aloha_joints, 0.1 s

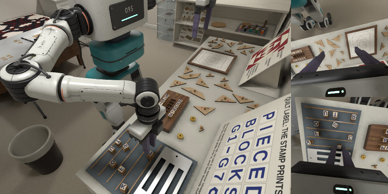R joints 82 54 -92 95 -95 82 -141, 484 -299 854, 0 0 -100, -4 100 0, 24. L joints 105 78 -83 123 -75 106 -132, 339 340 1037, 0 0 -100, 0 100 0, 128. Torso joints 357. Base. Camera 691 -540 1387, -49 56 -67, 77 63 -4
[1.831, 1.353, -1.441, 2.146, -1.307, 1.857, -2.305, 1.00, 1.438, 0.940, -1.604, 1.650, -1.658, 1.437, -2.463, 0.19, 0.357, 0.000, 0.000, 0.000]

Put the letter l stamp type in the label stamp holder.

[1.831, 1.353, -1.442, 2.146, -1.307, 1.857, -2.305, 1.00, 1.417, 0.935, -1.612, 1.641, -1.674, 1.415, -2.474, 0.19, 0.357, 0.000, 0.000, 0.000]
